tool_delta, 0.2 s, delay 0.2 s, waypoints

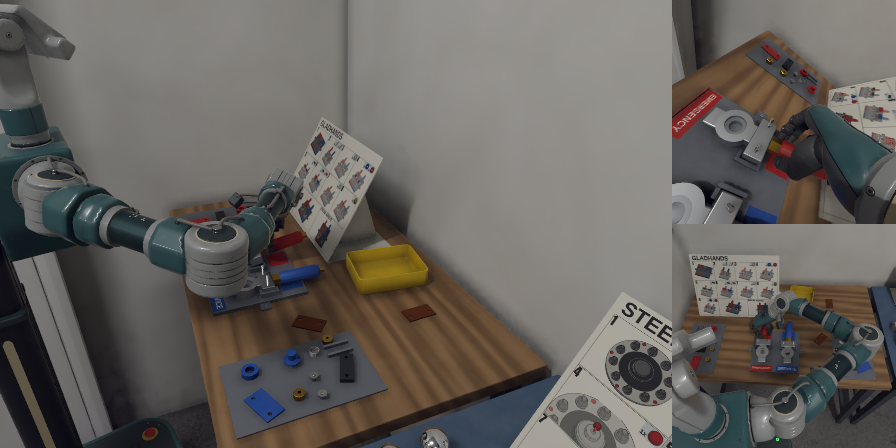R -181 594 1033, -5 100 -3, -39 0 92, 24, tips 11 26 124, 21 64 125, 2 66 125, -10 43 56, -22 42 51. Base. Camera 1530, 0 46 89, 100 1 0

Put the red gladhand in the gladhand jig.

R499500509500502500485t507544479i499476490m504478490r500500500l500500500 B500500500
